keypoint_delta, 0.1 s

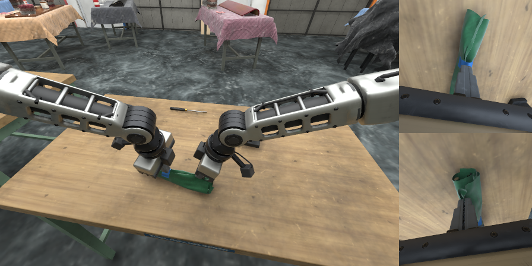R 3 424 284, -32 94 11, -32 0 -95, 1. L -102 418 298, 8 97 21, 35 -22 91, 0. Base. Camera 1325, 0 68 73, 100 0 0

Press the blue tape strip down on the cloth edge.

R500500500502500504499500496 L499502496502498507502499507 B500500500
